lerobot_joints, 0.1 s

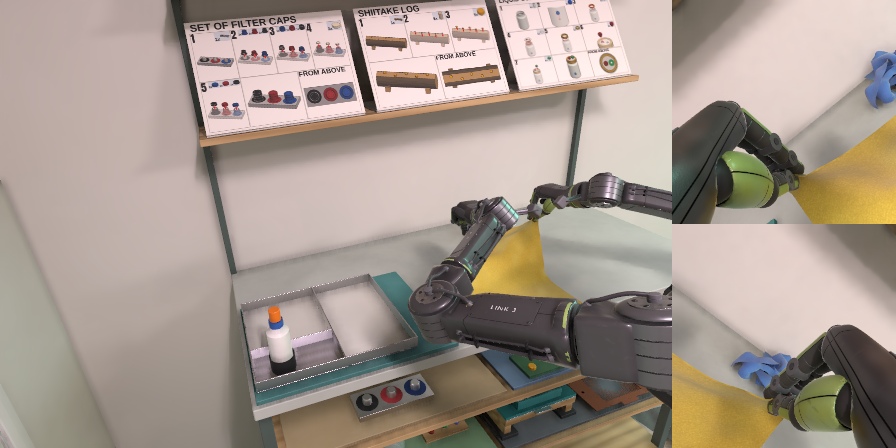R joints 73 33 -68 98 24 -67 60, 649 -109 183, 46 4 -89, 89 7 46, 0, tips 15 42 125, 24 49 125, 6 50 127, -10 43 56, -22 42 51. L joints 71 33 -64 98 25 -64 55, 645 102 183, 45 -7 -89, -88 14 -46, 0, tips 14 -43 125, 24 -50 126, 6 -48 125, -10 -43 56, -22 -42 51. Torso joints 407. Base. Camera -258 694 699, 88 -23 -41, -28 -95 -9
{"right_j1.pos": 73.0, "right_j2.pos": 33.1, "right_j3.pos": -67.5, "right_j4.pos": 97.6, "right_j5.pos": 23.8, "right_j6.pos": -66.7, "right_j7.pos": 59.9, "right_grip.pos": 0, "right_thumb_x.pos": 14.8, "right_thumb_y.pos": 41.7, "right_thumb_z.pos": 125.3, "right_index_x.pos": 24.2, "right_index_y.pos": 49.4, "right_index_z.pos": 125.5, "right_middle_x.pos": 6.2, "right_middle_y.pos": 49.5, "right_middle_z.pos": 126.8, "right_ring_x.pos": -10.1, "right_ring_y.pos": 43.1, "right_ring_z.pos": 55.9, "right_little_x.pos": -21.8, "right_little_y.pos": 41.8, "right_little_z.pos": 50.9, "left_j1.pos": 70.6, "left_j2.pos": 33.2, "left_j3.pos": -64.3, "left_j4.pos": 98.1, "left_j5.pos": 25.3, "left_j6.pos": -64.2, "left_j7.pos": 54.5, "left_grip.pos": 0, "left_thumb_x.pos": 14.3, "left_thumb_y.pos": -42.7, "left_thumb_z.pos": 124.8, "left_index_x.pos": 23.9, "left_index_y.pos": -49.7, "left_index_z.pos": 125.5, "left_middle_x.pos": 6.4, "left_middle_y.pos": -47.7, "left_middle_z.pos": 124.7, "left_ring_x.pos": -9.8, "left_ring_y.pos": -43.1, "left_ring_z.pos": 55.8, "left_little_x.pos": -21.9, "left_little_y.pos": -41.7, "left_little_z.pos": 51.1, "t1.pos": 406.9, "forward.pos": 0.0, "left.pos": 0.0, "turn_left.pos": 0.0}

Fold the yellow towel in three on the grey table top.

{"right_j1.pos": 71.5, "right_j2.pos": 31.2, "right_j3.pos": -68.2, "right_j4.pos": 91.7, "right_j5.pos": 21.8, "right_j6.pos": -62.0, "right_j7.pos": 59.3, "right_grip.pos": 0, "right_thumb_x.pos": 19.1, "right_thumb_y.pos": 77.9, "right_thumb_z.pos": 107.0, "right_index_x.pos": 18.3, "right_index_y.pos": 33.4, "right_index_z.pos": 117.9, "right_middle_x.pos": 3.3, "right_middle_y.pos": 30.4, "right_middle_z.pos": 114.9, "right_ring_x.pos": -10.0, "right_ring_y.pos": 42.6, "right_ring_z.pos": 55.8, "right_little_x.pos": -21.4, "right_little_y.pos": 41.8, "right_little_z.pos": 50.9, "left_j1.pos": 70.2, "left_j2.pos": 31.7, "left_j3.pos": -66.1, "left_j4.pos": 92.0, "left_j5.pos": 24.2, "left_j6.pos": -59.0, "left_j7.pos": 54.2, "left_grip.pos": 0, "left_thumb_x.pos": 19.3, "left_thumb_y.pos": -79.1, "left_thumb_z.pos": 105.4, "left_index_x.pos": 17.9, "left_index_y.pos": -31.1, "left_index_z.pos": 116.3, "left_middle_x.pos": 4.4, "left_middle_y.pos": -32.2, "left_middle_z.pos": 114.2, "left_ring_x.pos": -9.9, "left_ring_y.pos": -43.3, "left_ring_z.pos": 55.6, "left_little_x.pos": -21.5, "left_little_y.pos": -41.7, "left_little_z.pos": 51.1, "t1.pos": 405.2, "forward.pos": -0.1, "left.pos": 0.0, "turn_left.pos": 0.0}
